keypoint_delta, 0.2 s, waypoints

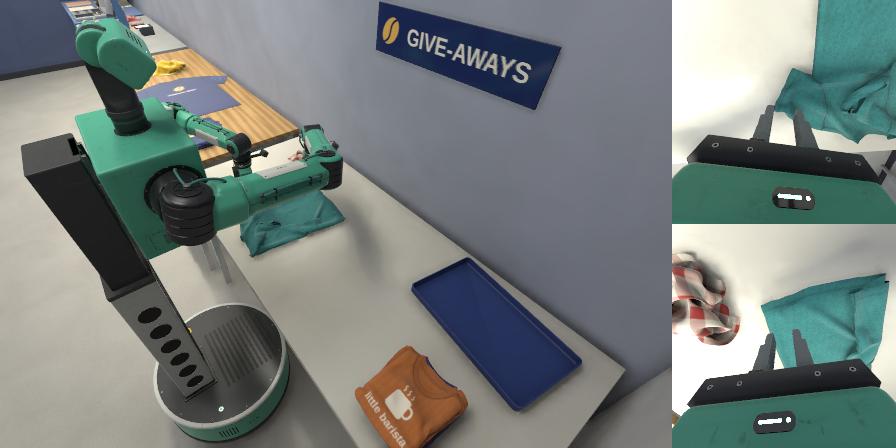R -92 850 1177, 0 100 -1, 45 -1 -89, 26. L -361 858 1116, 0 100 0, 36 0 -93, 30. Base. Camera 950, 0 69 73, 100 0 0

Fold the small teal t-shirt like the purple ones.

R503510514497500501503500504 L498506495502499500500499500 B501500500
